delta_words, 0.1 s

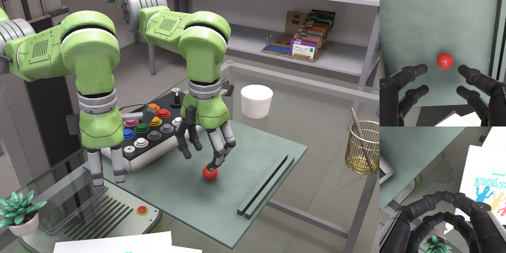R -158 438 507, -3 100 0, 24 1 -97, 0, tips 18 -5 147, 18 5 146, -18 7 146, -18 -4 146. L 20 470 605, 0 100 1, 75 1 -66, 45, tips 19 30 147, 18 -31 147, -18 -30 147, -18 31 146. Base. Camera 551, -1 55 84, 100 2 0

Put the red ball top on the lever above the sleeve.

R right 0 tipaway 0t500511495i500486494m500487494r500513494 L right 1 down 3 near 4 tipnear 1 open 1t500500500i500499500m500500500r500500500 B500500500
